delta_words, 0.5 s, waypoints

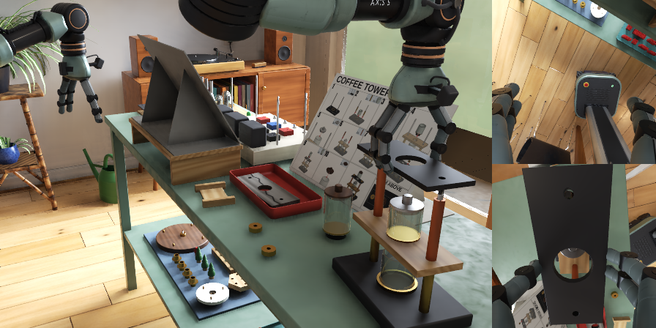R 256 272 737, 0 100 0, -96 0 -28, 74, tips 0 -47 146, 12 44 147, -12 44 147. L -426 332 1253, 0 100 0, 77 0 -64, 126, tips 0 75 145, 12 -74 147, -12 -74 147. Base. Camera 525, 0 36 93, 100 0 0

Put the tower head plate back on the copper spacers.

R down 4 near 2 close 15t500528495i500477497m500476497 L right 0 tipaway 0 B500500500
